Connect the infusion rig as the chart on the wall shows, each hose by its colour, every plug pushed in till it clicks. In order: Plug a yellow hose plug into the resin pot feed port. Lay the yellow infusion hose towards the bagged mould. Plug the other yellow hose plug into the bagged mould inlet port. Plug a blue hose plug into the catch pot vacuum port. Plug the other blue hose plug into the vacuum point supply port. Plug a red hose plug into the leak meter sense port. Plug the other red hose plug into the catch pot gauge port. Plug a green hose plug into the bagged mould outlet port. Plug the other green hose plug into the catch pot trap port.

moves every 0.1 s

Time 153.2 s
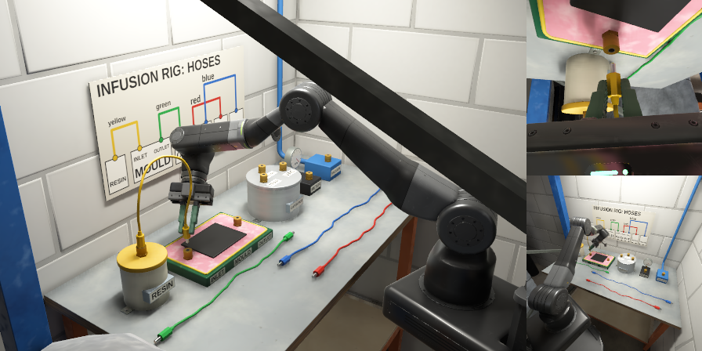C524 R451668539490572431599500486017e527581534

R500509499498501500500
hold
hold
hold
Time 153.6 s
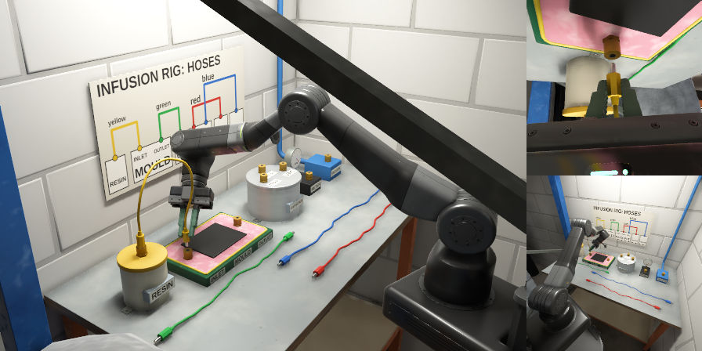C524 R450669539490571431599500485017e526582535

hold
R502502500
R502504500499501501500
R502505500
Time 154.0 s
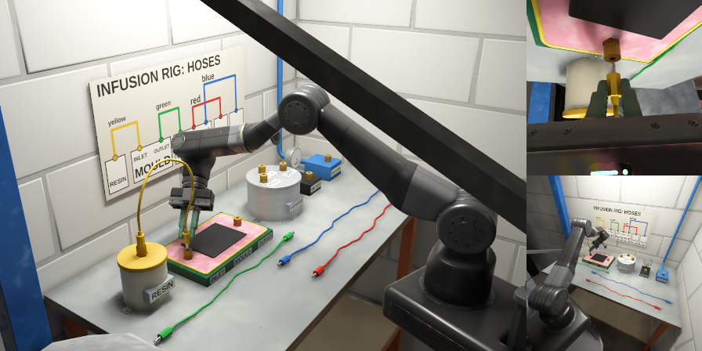C524 R451671539489571430599500485017e526583535

R502505499
R501506499
R501506499
R501507500
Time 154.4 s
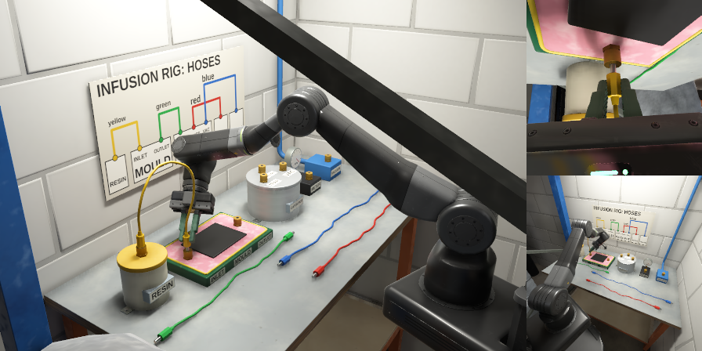C524 R451673539489571430599500485017e525584535

R501509500
R501511499
R501511499
R501512499
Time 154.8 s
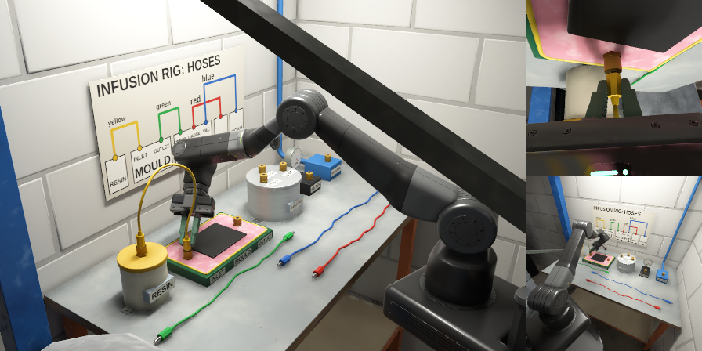C524 R451676539489570430599500485017e524586536

R501514499
hold
R501509499
R501504499
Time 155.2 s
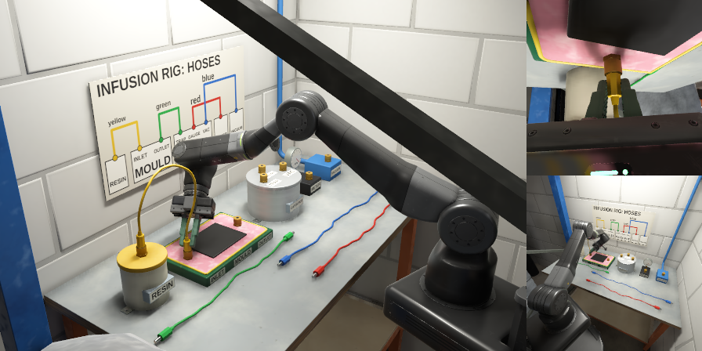C524 R451677539489570429599501485017e524587536

R501498499
R501497499
hold
hold
